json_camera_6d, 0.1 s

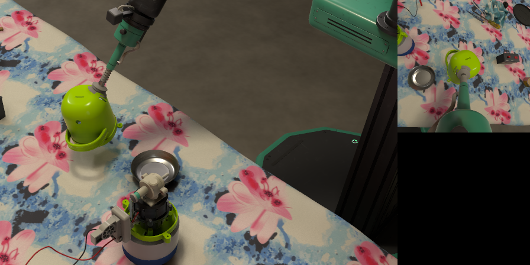R -221 -89 1268, -50 80 34, -80 -58 18, 0. Camera 976, 6 -73 -68
{"arm": {"position": [-0.221, -0.089, 1.268], "rotation": [-0.336, 0.183, -0.924, -0.798, -0.576, 0.176], "gripper": 0.000}}

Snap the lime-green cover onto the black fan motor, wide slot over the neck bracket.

{"arm": {"position": [-0.213, -0.091, 1.285], "rotation": [-0.156, 0.178, -0.972, -0.860, -0.508, 0.045], "gripper": 0.000}}
